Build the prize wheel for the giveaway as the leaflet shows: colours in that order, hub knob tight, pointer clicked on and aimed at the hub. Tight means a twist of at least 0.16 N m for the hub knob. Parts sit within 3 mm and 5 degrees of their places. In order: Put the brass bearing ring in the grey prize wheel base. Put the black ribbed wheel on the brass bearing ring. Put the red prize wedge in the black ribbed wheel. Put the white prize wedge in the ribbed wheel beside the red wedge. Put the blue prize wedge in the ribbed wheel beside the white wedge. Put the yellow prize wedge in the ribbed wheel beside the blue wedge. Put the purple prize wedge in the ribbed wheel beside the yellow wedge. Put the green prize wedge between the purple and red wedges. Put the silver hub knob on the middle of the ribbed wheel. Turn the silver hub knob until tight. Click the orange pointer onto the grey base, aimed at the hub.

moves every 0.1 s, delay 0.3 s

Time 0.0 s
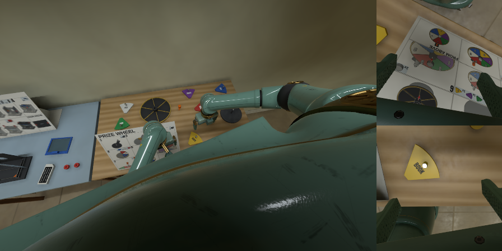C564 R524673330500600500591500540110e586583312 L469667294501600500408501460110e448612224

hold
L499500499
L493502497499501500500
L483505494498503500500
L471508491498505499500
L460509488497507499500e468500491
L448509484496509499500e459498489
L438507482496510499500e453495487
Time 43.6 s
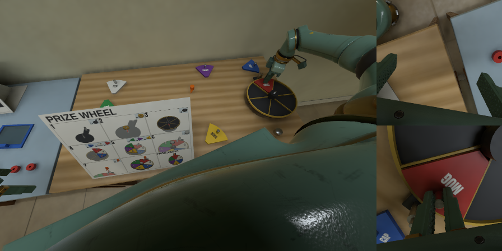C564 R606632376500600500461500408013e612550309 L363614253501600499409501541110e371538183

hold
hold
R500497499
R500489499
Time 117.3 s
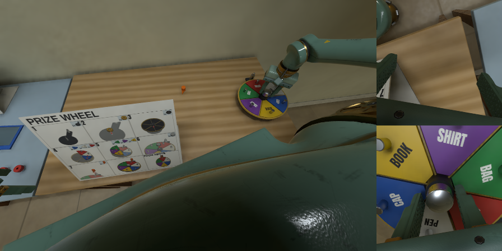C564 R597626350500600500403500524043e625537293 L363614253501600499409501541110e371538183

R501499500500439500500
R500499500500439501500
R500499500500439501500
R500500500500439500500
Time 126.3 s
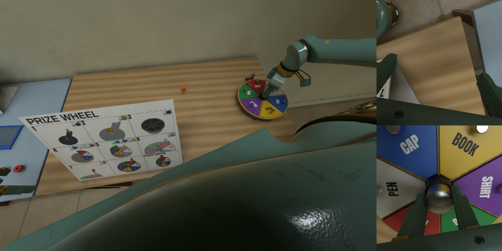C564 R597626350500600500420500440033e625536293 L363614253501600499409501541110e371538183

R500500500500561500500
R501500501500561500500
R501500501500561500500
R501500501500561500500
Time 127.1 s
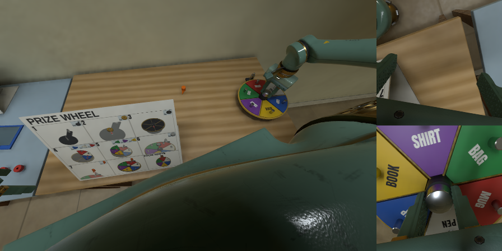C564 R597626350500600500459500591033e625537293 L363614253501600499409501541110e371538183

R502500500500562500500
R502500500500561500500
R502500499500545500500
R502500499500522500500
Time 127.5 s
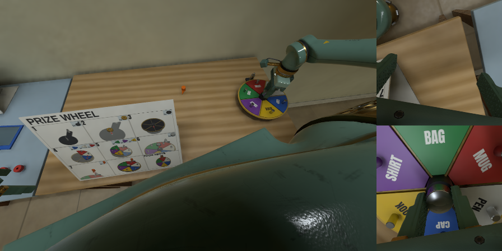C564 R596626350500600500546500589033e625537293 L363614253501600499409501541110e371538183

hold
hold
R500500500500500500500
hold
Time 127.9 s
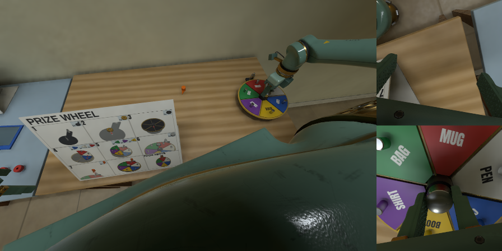C564 R596626350500600501585500553033e625537293 L363614253501600499409501541110e371538183

hold
hold
hold
R501500499500500500515
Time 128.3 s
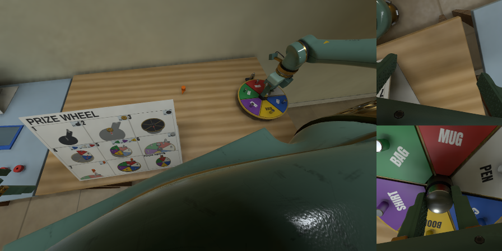C564 R596626350500600501585500553033e625537293 L363614253501600499409501541110e371538183

R501500499500500500510
hold
hold
R500499500500488500500
R500499500500466500500
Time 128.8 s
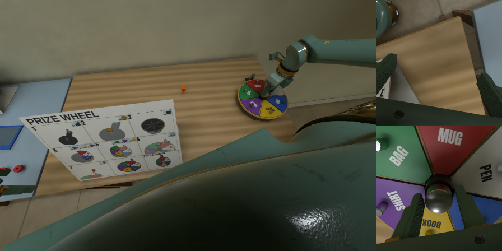C564 R596626350500600501585500553043e625537293 L363614253501600499409501541110e371538183

R501500500500449499500
R500500499500442499500
R500499499500441500500
R500499500500441500500
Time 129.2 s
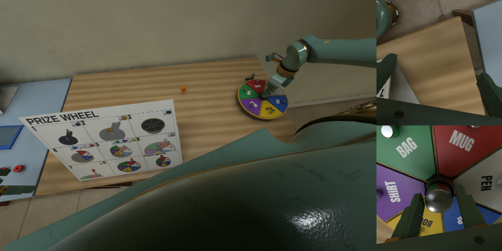C564 R597626350500600501555500584043e625537293 L363614253501600499409501541110e371538183

R500500500500442500500
R500500500500442500500
R500500500500442500500
R500500499500441500500
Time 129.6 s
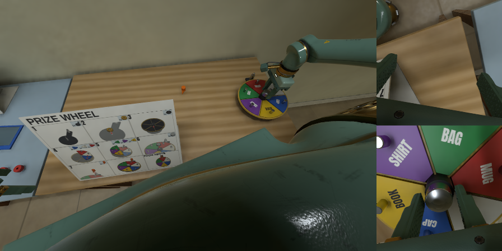C564 R597626350500600500472500596043e625537293 L363614253501600499409501541110e371538183

R500500499500441500500
R500500499500441500500
R500500500500442500500
R501500500500442500500
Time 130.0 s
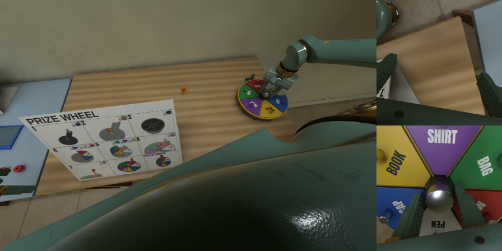C564 R597626350500600500409500541043e625537293 L363614253501600499409501541110e371538183

R501499500500441500500
R500499500500441500500
R499499500500442500500
R500500500500442501500
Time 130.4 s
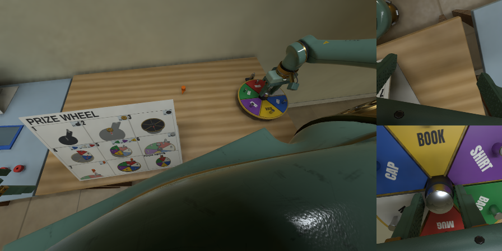C564 R597626350500600500409500458043e625537293 L363614253501600499409501541110e371538183

R501500501500442501500
R500499501500441500500
R499499500500441500500
R500500499500442500500
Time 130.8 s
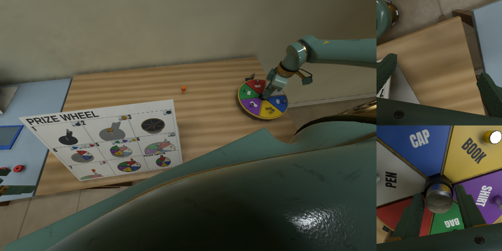C564 R597626351500600500473500404043e625537293 L363614253501600499409501541110e371538183

R501500500500442500500
R500499500500442500500
R500499500500441500500
R501499500500441500500
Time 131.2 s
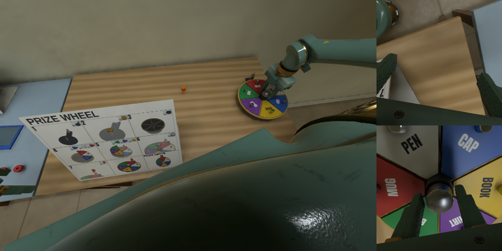C564 R596626350500600500555500417043e625537293 L363614253501600499409501541110e371538183

R501500500500452500481
R500500500500475500500
hold
hold
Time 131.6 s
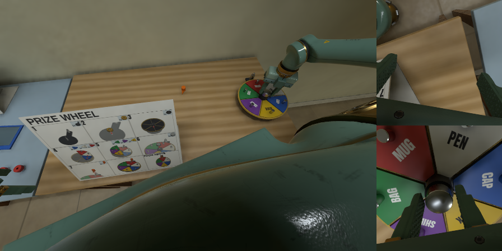C564 R596626350500600500598500482033e625537293 L363614253501600499409501541110e371538183

R501500499500511500500
R501500499500534500500
R501500499500553500500
R500500499500560500500
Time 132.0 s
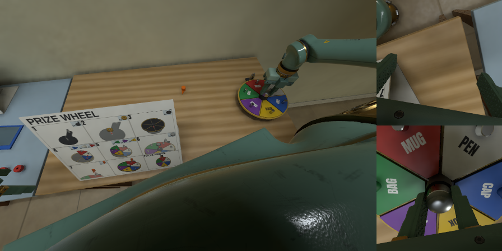C564 R596626350500600500599500483032e625537293 L363614253501600499409501541110e371538183

R500500499500560500500
R500500499500560500500
R500500500500560500500
R500500500500560500500
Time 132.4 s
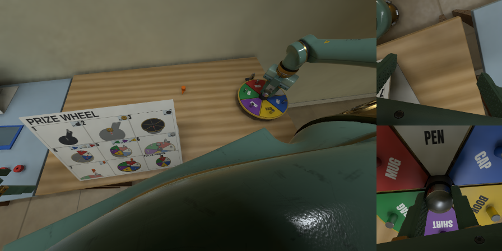C564 R596626351500600500555500416032e625537293 L363614253501600499409501541110e371538183

R500500500500560500500
R500500500500560500500
R500500501500560500500
R500500501500560500500
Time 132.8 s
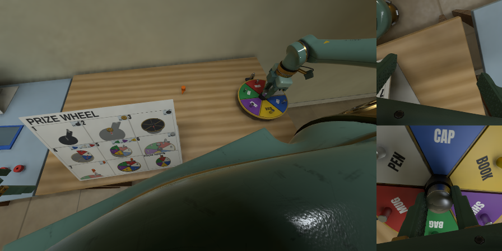C564 R597626351500600500471500404032e625537294 L363614253501600499409501541110e371538184

R500500501500560500500
R500500501500560500500
R500500502500560500500
R500500502501560500500
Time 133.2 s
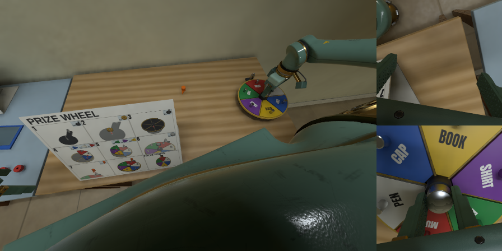C564 R597626350500600500408500462032e625537294 L363614253501600499409501541110e371538184

R500500502501560500500
R501500502500560500500
R501500501500555500500
R501500501501545500500
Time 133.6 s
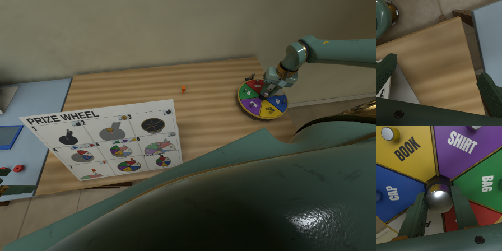C564 R597626350500600500412500547032e625537294 L363614253501600499409501541110e371538184

R501500501501537499500
R501500501500534500500
R501500501500534500500
R501500501500535500500
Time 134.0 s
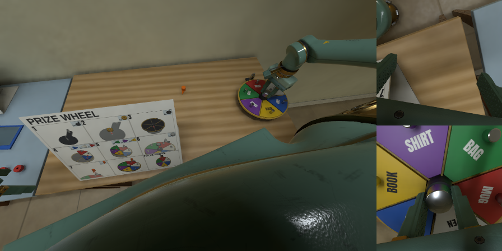C564 R597626350500600500462500593032e625537293 L363614253501600499409501541110e371538183

R501500501500529500500
R501499501500515500500
hold
hold
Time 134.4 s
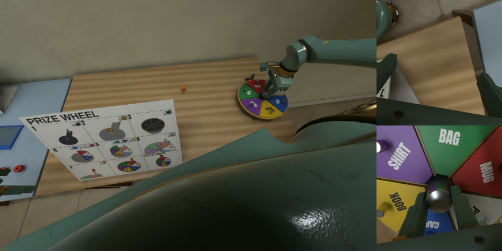C564 R597626350500600500507500600033e625537294 L363614253501600499409501541110e371538183

R501499500500501500514
R501499500500501500512
R500500500
hold
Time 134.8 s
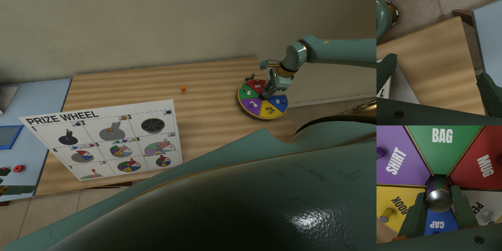C564 R597626350500600500511500599047e625537293 L363614253501600499409501541110e371538183

R500499500
R498490500
R493481501
R476481504500503500500
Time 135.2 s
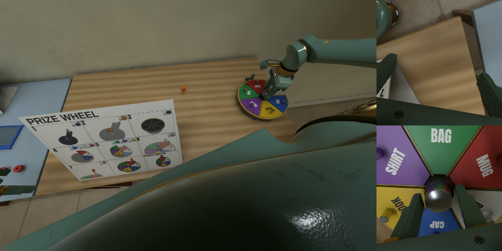C564 R597626350500600500512500599044e625537293 L363614253501600499409501541110e371538183

R456487508500507500500
R444495510500509500500e484550517
R441500511500509500503
R441502512500508500500
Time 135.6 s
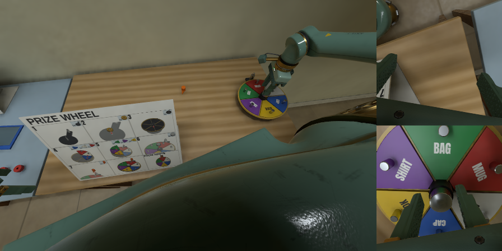C564 R587619352500600500516500599044e624541295 L363614253501600499409501541110e371538184

R443502512500508500500
R444503513500508500500
R443505513500508500500
R441505512501508500500e457511530
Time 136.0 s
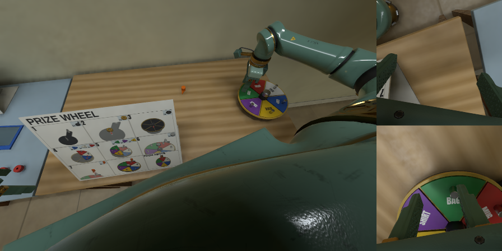C564 R562620357500600500529500596047e612560305 L363614253501600499409501541110e371538183

R441503510501508500500e458500530
R441503511501509500500e455500527
R441505511500509500500e450502523
R440505512500508501500e447501520
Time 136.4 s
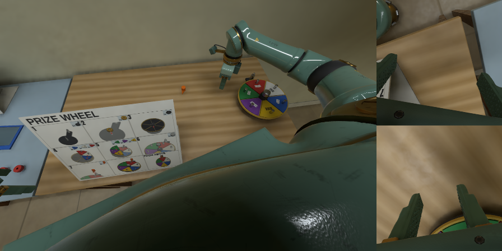C564 R537622362500600500540500592047e594566317 L363614253501600499409501541110e371538183

R441505512501508501500
R443507511501509501500
R447510510500509501500e444498507
R461514508500506500500e456498503
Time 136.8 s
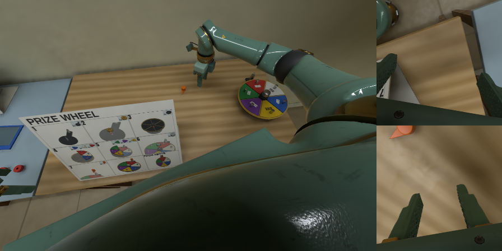C564 R512624367501600500552500586047e571567326 L363614253501600499409501541110e371538183

R477516505
R491513501
R498505500
hold
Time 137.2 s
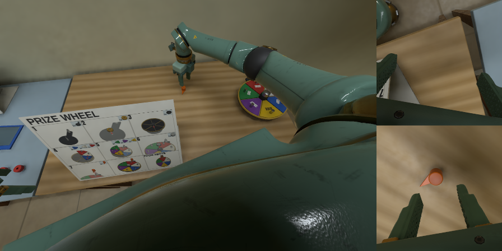C564 R495629371501600499559500581047e552567328 L363614253501600499409501541110e371538183

hold
R500509500
R500518500
R501523499
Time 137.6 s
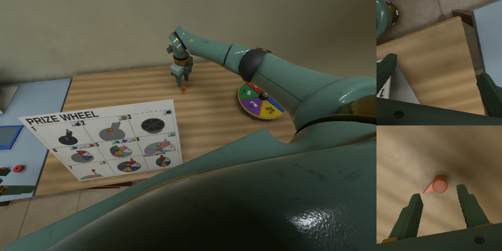C564 R494630371501600500559500581047e551567327 L363614253501600499409501541110e371538183

R501522499
R501516499501500501500
R500508500
R501503500
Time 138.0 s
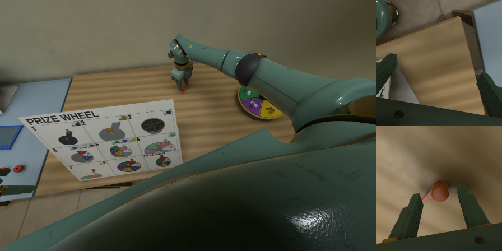C564 R494639371501600500559500581047e548571325 L363614253501600499409501541110e371538183

hold
hold
R500499500500500500463
hold
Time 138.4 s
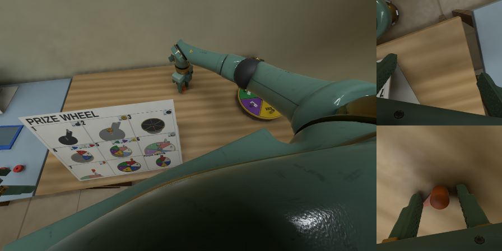C564 R494641371500600500559500581047e549572325 L363614253501600499409501541110e371538183

hold
hold
hold
hold
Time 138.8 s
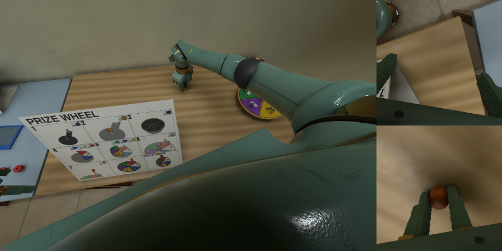C564 R494641371500600500559500581023e548572325 L363614253501600499409501541110e371538183

hold
hold
R499500500
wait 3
R501487500
R504473501
R512458502
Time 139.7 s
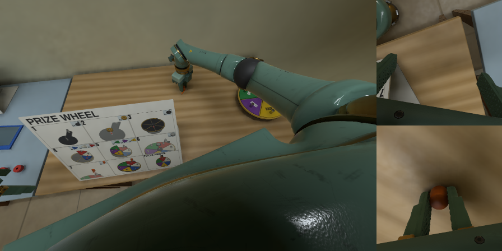C564 R494641371500600500559500581023e548572325 L363614253501600499409501541110e371538183

R522451502
R536457504499497500500
R548470505499494499500
R558481508499493500500
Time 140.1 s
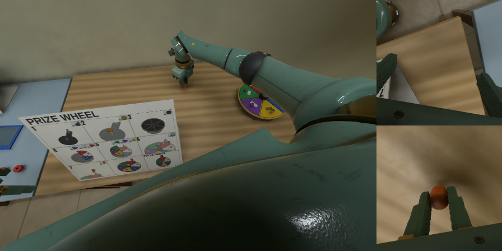C564 R497628372500600501559499581023e557566328 L363614253501600499409501541110e371538183

R563489510499493500500
R565496511499492500500
R564499511500493499500
R562500511500493499500
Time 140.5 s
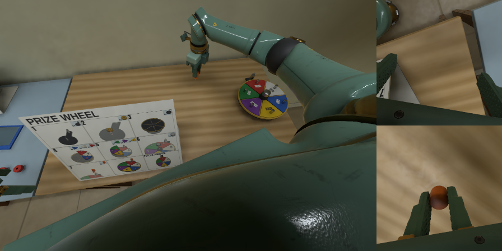C564 R518617374499600501552500585023e577560328 L363614253501600499409501541110e371538183

R562500510500493500500
R563500509500493500500
R564500509500494500500
R562499510500494499500
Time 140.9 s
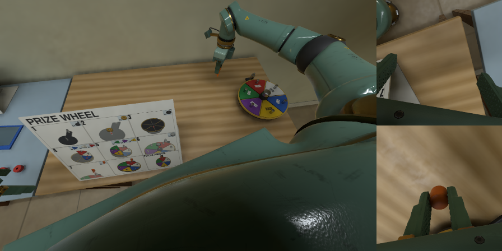C564 R545616379500600500542500591023e592556323 L363614253501600499409501541110e371538183

R560499511500494499500
R558502509500493499500
R553506507501493500500
R538514505501495500500
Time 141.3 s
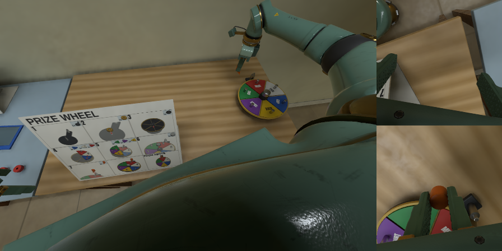C564 R571616383500600500534500594023e601553318 L363614253501600499409501541110e371538183

R522519504
R508514502500500499500
R502505500
hold
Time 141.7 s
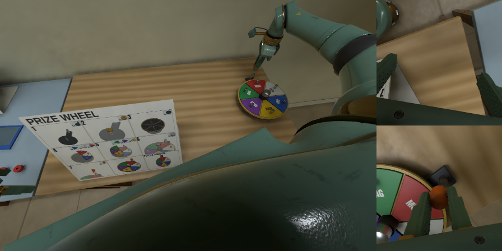C564 R590620386499600500526500597023e603553316 L363614253501600499409501541110e371538183

hold
R500500500
R500502500
R500504500
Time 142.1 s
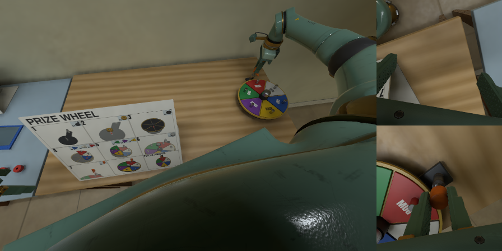C564 R592623386500600500526500597023e603554317 L363614253501600499409501541110e371538183

R500505500
R499505500
R499505499
R500504499
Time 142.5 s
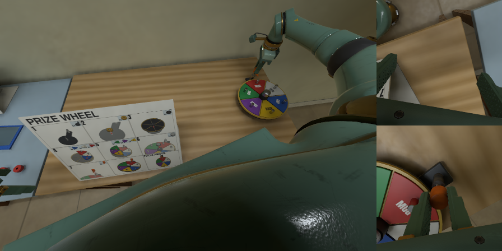C564 R592624386500600500526500597023e602555317 L363614253501600499409501541110e371538183

R501505499
R501506500
R501506500
R501505500
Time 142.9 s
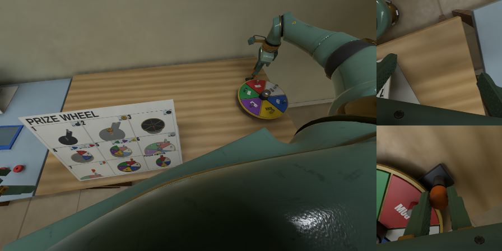C564 R591626386500600500526500597023e602556317 L363614253501600499409501541110e371538183

R500505500
R500506500
R500506501
R501501501
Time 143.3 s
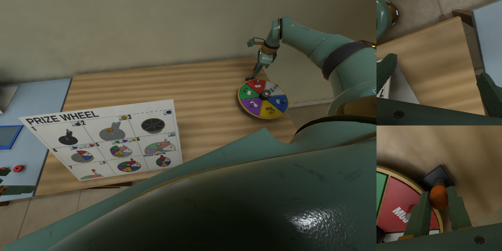C564 R592629386500600500526500597023e601557317 L363614253501600499409501541110e371538183

hold
hold
hold
hold
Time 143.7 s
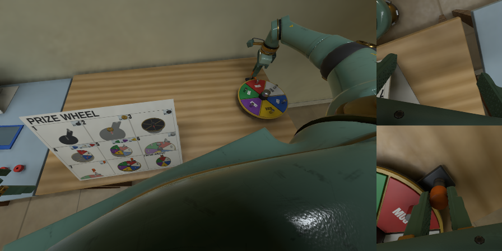C564 R591629386500600500526500597023e601557317 L363614253501600499409501541110e371538183

hold
R501499501
hold
R501498501
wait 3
